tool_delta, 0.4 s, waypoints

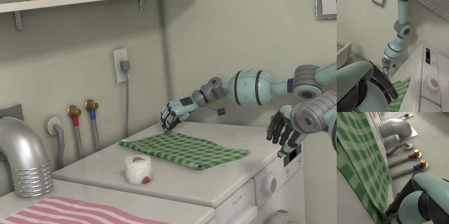R -51 481 1731, -57 76 31, -75 -33 -57, 0, tips 15 41 126, 21 51 126, 3 49 126, -13 47 122. L 220 376 1110, -38 81 44, -15 41 -90, 25, tips 15 -27 124, 21 -67 125, 4 -66 125, -13 -67 122. Camera 501, -2 24 97, 99 10 0

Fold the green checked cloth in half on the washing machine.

R500501499499500501500t505542478i497476488m501489494r500499500 L500500500500500500501t500500500i500499500m500500500
